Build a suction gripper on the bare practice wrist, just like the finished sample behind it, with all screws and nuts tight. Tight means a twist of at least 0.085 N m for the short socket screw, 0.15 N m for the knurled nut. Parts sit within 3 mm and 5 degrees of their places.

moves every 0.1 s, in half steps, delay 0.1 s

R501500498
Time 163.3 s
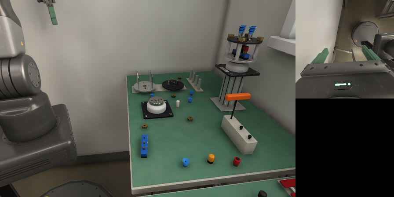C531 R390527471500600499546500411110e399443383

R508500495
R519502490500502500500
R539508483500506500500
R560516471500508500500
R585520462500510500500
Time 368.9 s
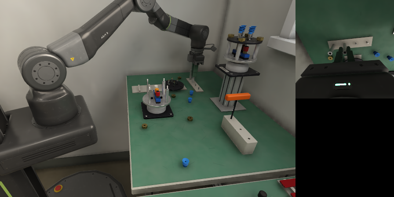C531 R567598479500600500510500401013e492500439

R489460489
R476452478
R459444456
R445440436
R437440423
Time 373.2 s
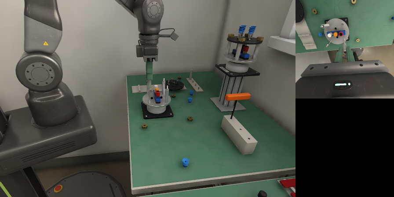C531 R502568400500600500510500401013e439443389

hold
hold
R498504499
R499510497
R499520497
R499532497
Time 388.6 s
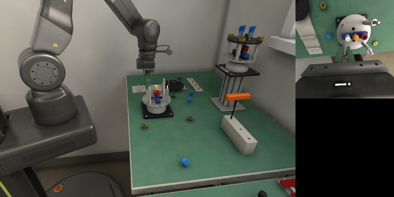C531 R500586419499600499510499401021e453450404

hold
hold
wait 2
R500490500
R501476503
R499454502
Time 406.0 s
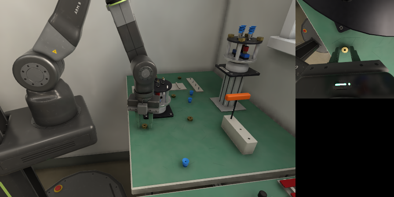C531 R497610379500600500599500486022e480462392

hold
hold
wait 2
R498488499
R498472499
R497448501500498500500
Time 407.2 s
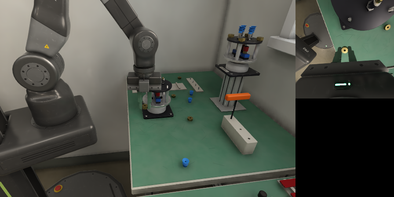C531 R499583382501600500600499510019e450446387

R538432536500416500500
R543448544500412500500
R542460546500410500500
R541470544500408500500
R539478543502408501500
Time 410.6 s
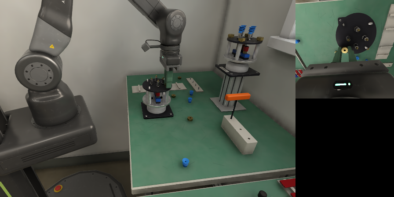C531 R520577403500600500485500599019e459450395

R499502497500550500500
R499502497500598500500
R499500497500616500500
R499500497500618500500
R499500497500618500500
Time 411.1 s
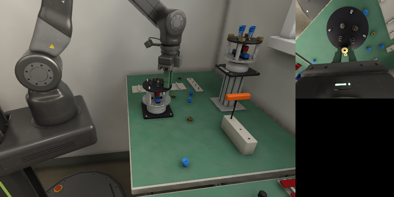C531 R520577403500600500561500579019e459450395

R499500497500618500500
R499500497500618500500
R499498497500616500500
R499498497500616500500
R499500497500618500500
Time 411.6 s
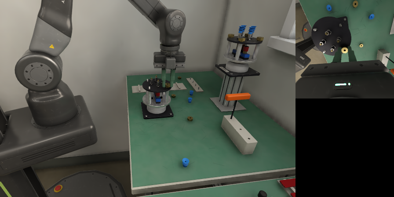C531 R520578402500600500598500481019e458450395

R499500497500618500500
R499500497500616500500
R499500497500616500500
R498498499500618500500
R498498499500618500500
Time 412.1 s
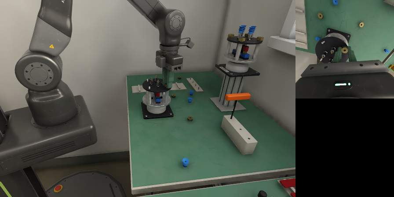C531 R520578403500600500527500404019e458450395

R498498499500616500500
R499498497500616500500
R499498497500618500500
R501498498500618500500
R500498500500616500500
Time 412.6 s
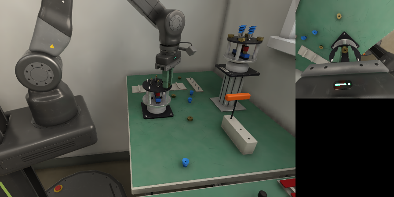C531 R520578403500600500425500433019e458450395

R502496501500616500500
R503496499500616500500
R503496499500616500500
R503496499500618500500
R501498498498618499500
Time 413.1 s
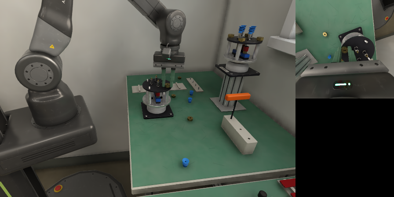C531 R520578403499600500407499537019e459451395

R501498498498610499514
R501498498500574500509
R501498498501526498500
R501498498499462497500
R501498498500408500500
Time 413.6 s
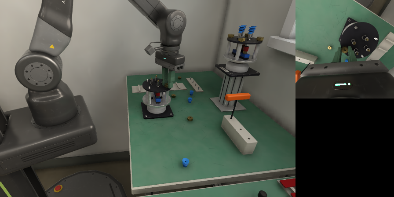C531 R521578403500600500430500572033e459450395

R500500500500386500500
R497500501500382500500
R496498500500382500500
R496498499500382500500
R498498499500382500500
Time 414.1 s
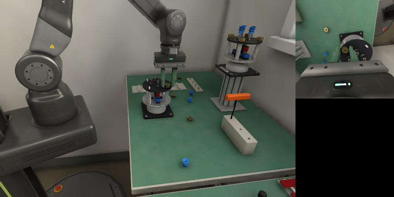C531 R520578403500600500405500470028e459450395

R498498499500382500500
R498498499500380500500
R498498499500380500500
R498500499500382500500
R499500497500382500500
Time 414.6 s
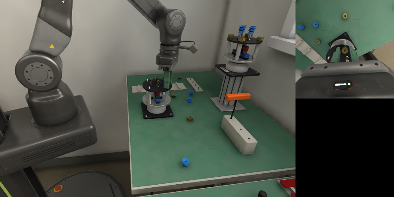C531 R520577403500600500486500401028e458450395

R499498497500382500500
R498498499500382500500
R498498499500382500500
R498500499500382500500
R498500499500382500500
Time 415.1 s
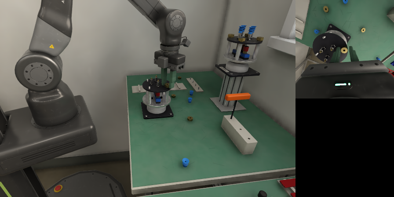C531 R521577402500600500583500445028e458450395

R498500499500382500500
R498498499500382500500
R500498500498382499500
R498500499498382499500
R498500499500382500500
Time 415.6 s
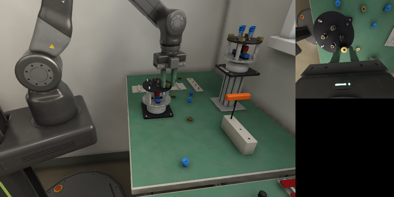C531 R521578402500600499586500551028e459450395

R498498499502382501500
R497498501500388500472
R496500500501424498500
hold
R498498499500538500500
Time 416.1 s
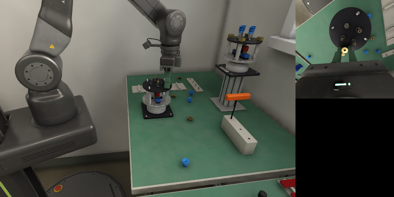C531 R520578403501600500525499597020e458450395

R499498497500592500500
R498498499500616500500
R498498499500620500500
R498498499500618500500
R498498499500618500500
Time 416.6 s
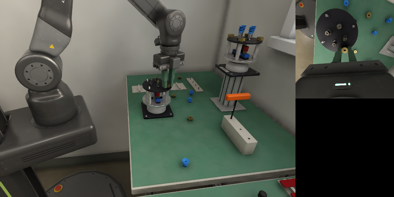C531 R520578403500600500595500530019e458450395

R498498499500618500500
R498498499500618500500
R500498500500618500500
R500498500500618500500
R500498500500618500500
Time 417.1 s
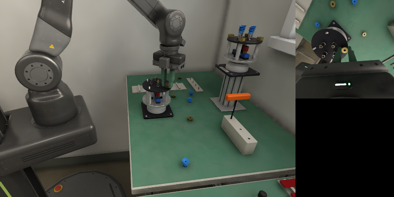C531 R520578402500600499569500427019e458450395

R501498498500618500500
R501498498500618500500
R503498499500620500500
R503498499500620500500
R501498496501618498500
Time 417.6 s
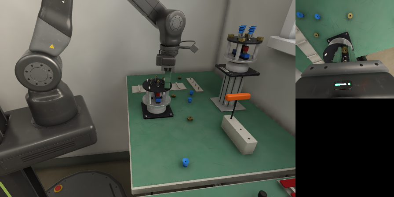C531 R520578403499600500464500407019e459451395

R501498496499618497500
R501498496498618499500
R501498498498618499500
R501498498500618500500
R501498498500618500500
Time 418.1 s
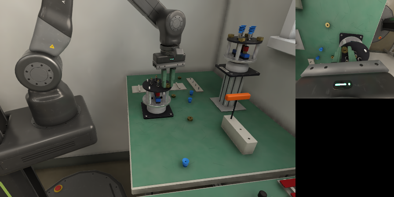C531 R520578403499600501400499492019e459451395

R501498498498618499500
R499498497498618499500
R499498497500612500514
R499498497500576500509
R499498497498536499500
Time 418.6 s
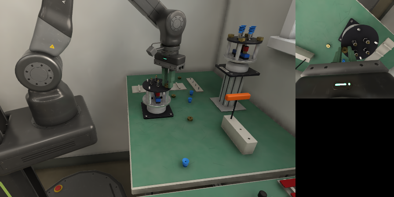C531 R520578403500600501438499579019e459451395

R499498497498512499500
hold
R496500499500500500500
hold
R498498499
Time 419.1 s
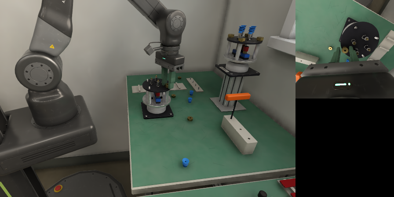C531 R520578403500600500443500582028e459451395

hold
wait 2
R498500499500450500500
R498500499500402500500
R497500501500386500500
R497498501500384500500
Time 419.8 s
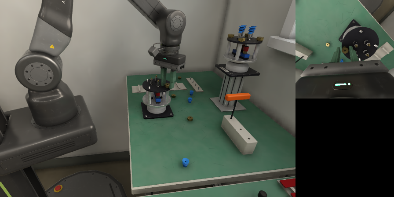C531 R520578403500600500412500547028e459451395

R498498499500382500500
R498498499502382501500
R498498499502384501500
R498498499500384500500
R498500499500384500500
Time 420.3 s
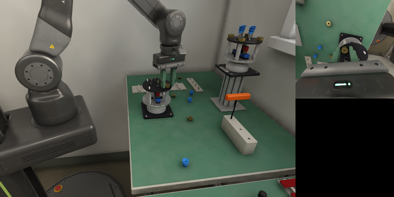C531 R520578403499600500419500442028e458450395

R498500499500382500500
R498498499500382500500
R497498501500384500500
R499500502500384500500
R500500500500384500500
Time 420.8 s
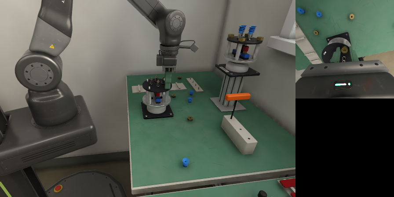C531 R520578403500600500516500401028e459450395

R498498499500384500500
R498498499500382500500
R498498499500382500500
R498500499500384500500
R500500500500384500500
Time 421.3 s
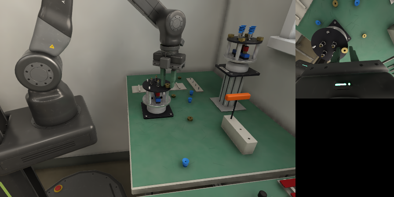C531 R520578403500600500596500470028e459450395

R500500500500384500500
R498498499500384500500
R498498499501382498500
R498498499501382498500
R498500499500384500500
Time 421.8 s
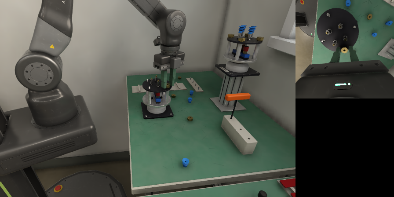C531 R521578403501600500569500573028e459450395

R498500499500384500500
R498498499500390500472
R498498499500426500500
R498498499
R498498499500538500500
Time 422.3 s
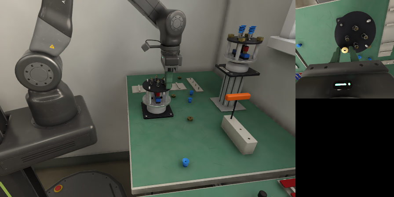C531 R520578403500600500488500599028e459451395

R499498497500592500500
R499498497500614500500
R498498499500618500500
R498498499500618500500
R498500499500618500500
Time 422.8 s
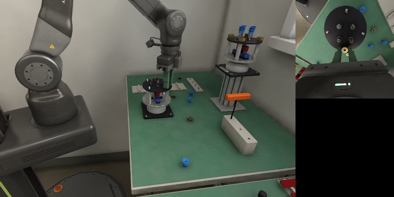C531 R521578403500600500570500572020e459451395

R498500499500618500500
R498500499500618500500
R500500500500620500500
R500498500500620500500
R500498500500618500500
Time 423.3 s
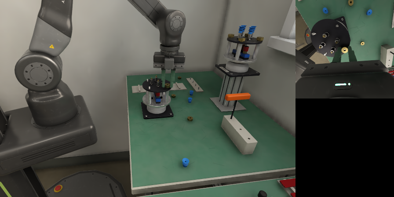C531 R520578402500600500595500468020e459450395

R500498500500618500500
R501498498500618500500
R503498499500618500500
R503500499500618500500
R503500499500618500500
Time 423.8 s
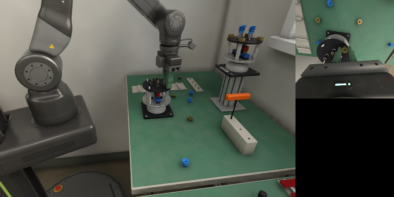C531 R520578403499600500512500401020e459450395

R501500498500618500500
R499500497498618499500
R498500499498618499500
R498500499500618500500
R498500499500620500500
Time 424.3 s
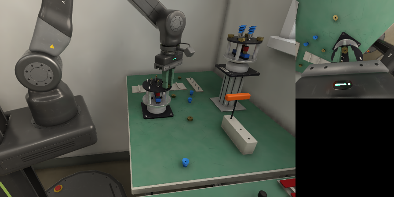C531 R520578403499600500416499446019e459451395

R499500497500620500500
R501500498500618500500
R501500498500610500514
R501500498498576499509
R500500500498528499500
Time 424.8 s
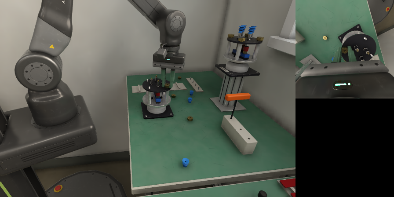C531 R520578403500600501412499547019e459451395

R500500500500462500500
R500500500500408500500
R498500499500386500500
R498498499500382500500
R498498499500382500500
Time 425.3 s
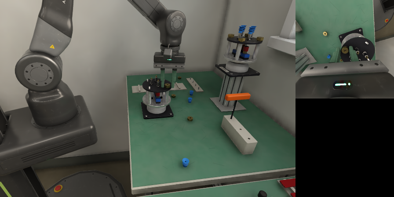C531 R520578403499600500401499489028e459451396

R497498501500380500500
R497498501500380500500
R498498499500382500500
R498500499500382500500
R498500499500382500500
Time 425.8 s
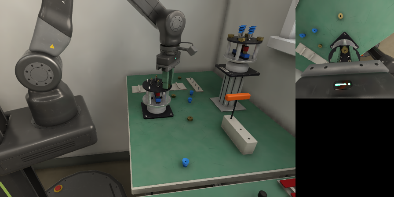C531 R520578403500600500468499405028e459450396

R498500499500382500500
R498500499500382500500
R498498499500382500500
R498498499500382500500
R498498499500382500500
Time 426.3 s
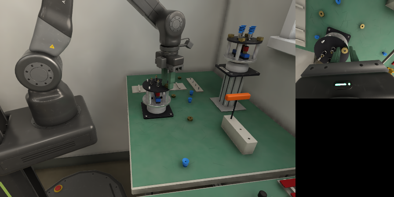C531 R520578403500600500571500430028e459450395

R498498499500382500500
R498498499500382500500
R498500499500382500500
R498500499500382500500
R498500499500382500500
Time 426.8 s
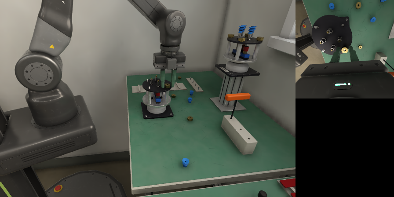C531 R520578403500600500594500534028e459451395

R498498499501382498500
R498498499501382498500
R498498499500382500500
R498500499500388500472
R498500499500424500500
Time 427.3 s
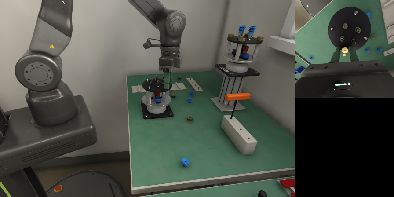C531 R520578403500600500511500599028e459451395

R498498499500464500500
R498498499500488500500
hold
hold
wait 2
R498500499500550500500
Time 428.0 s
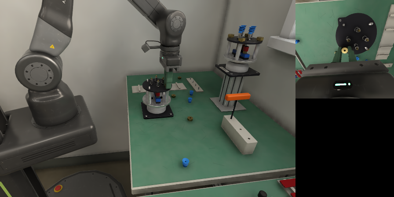C531 R520578403500600500484500599019e459451395

R498500499500598500500
R498500499500616500500
R498500499500616500500
R498500499500616500500
R499500497500618500500
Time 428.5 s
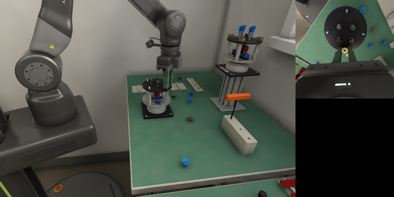C531 R520578403500600500569500573019e459451395

R499500497500618500500
R499500497500616500500
R499500497500616500500
R499498497500616500500
R499498497500616500500
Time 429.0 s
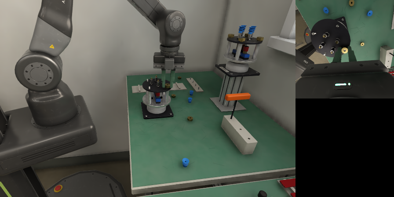C531 R520578403500600500596500471019e459450395

R499500497500618500500
R499500497499618502500
R499500497499616502500
R499500497500616500500
R499500497500618500500
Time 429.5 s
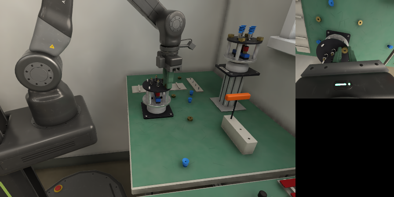C531 R520578403500600500516500401019e459451395

R499500497500618500500
R499500497500616500500
R499500497500616500500
R499500497500616500500
R499500497500616500500
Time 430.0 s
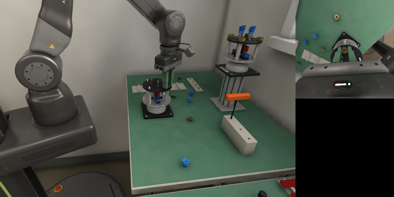C531 R520578403500600500419500442019e459451395

R499500497500618500500
R499500497500618500500
R499500497500616500500
R499500497500616500500
R499500497500610500515
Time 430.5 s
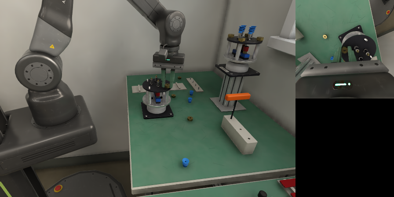C531 R520578403500600500411500546019e459451395

R499500497500576500509
R498500499500528500500
R498500499500462500500
R498498499500408500500
R500498500500386500500
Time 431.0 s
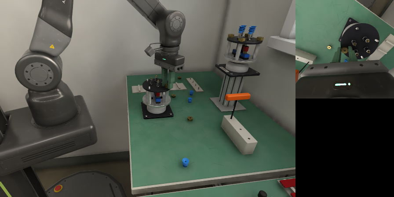C531 R520578403500600500424500565028e459451395

R498498499500382500500
R498498499500382500500
R496498499500382500500
R498500499500382500500
R500500500500380500500
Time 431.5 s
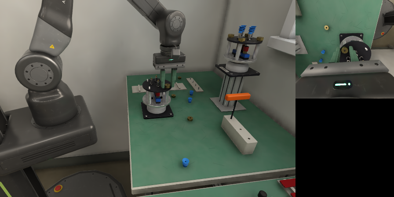C531 R520578402500600500408500460028e459451395

R500500500500380500500
R498498499500382500500
R498498499500382500500
R498498499500382500500
R498500499500382500500
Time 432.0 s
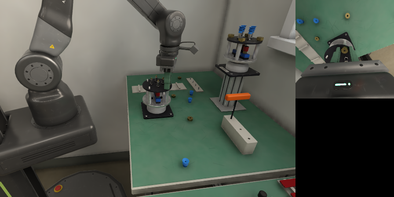C531 R520578402500600500497500400028e459451395

R498500499500382500500
R498500499500382500500
R500500500500382500500
R500500500500382500500
R498500499500382500500
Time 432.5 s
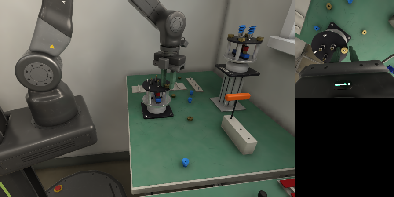C531 R521579403500600500589500454028e459451396

R497498501501382498500
R497498501501382498500
R498500499500382500500
R499500497500382500500
R498498499500382500500
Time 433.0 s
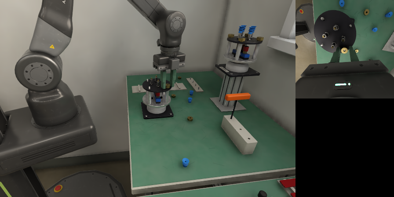C531 R521579403500600500580500560028e460451396

R498498499501388498472
R497498501501424498500
R497498501500474500500
R498498499500538500500
R498498499500590500500
